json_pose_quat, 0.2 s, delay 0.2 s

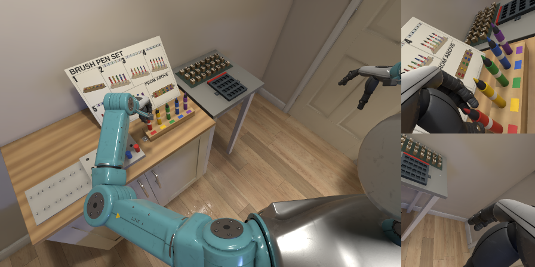R 484 -296 302, 0 0 -100, 100 0 0, 96, tips 15 -12 123, 21 106 124, 4 106 125. L 567 443 124, 3 -3 -100, -98 18 -3, 22, tips 15 -28 124, 24 -64 126, 6 -65 126. Base. Camera 53 309 742, 56 -11 -82, -10 -99 6
{"right": {"position": [0.484, -0.296, 0.302], "rotation": [0.001, 0.707, 0.707, 0.002], "gripper": 0.096, "thumb": [0.015, -0.012, 0.123], "index": [0.021, 0.106, 0.124], "middle": [0.004, 0.106, 0.125]}, "left": {"position": [0.567, 0.443, 0.124], "rotation": [0.000, -0.639, 0.769, -0.021], "gripper": 0.022, "thumb": [0.015, -0.028, 0.124], "index": [0.024, -0.064, 0.126], "middle": [0.006, -0.065, 0.126]}, "base": [0.000, 0.000, 0.000]}

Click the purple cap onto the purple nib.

{"left": {"position": [0.530, 0.473, 0.161], "rotation": [0.001, -0.664, 0.748, -0.016], "gripper": 0.027, "thumb": [0.016, -0.026, 0.124], "index": [0.024, -0.068, 0.126], "middle": [0.007, -0.067, 0.126]}}
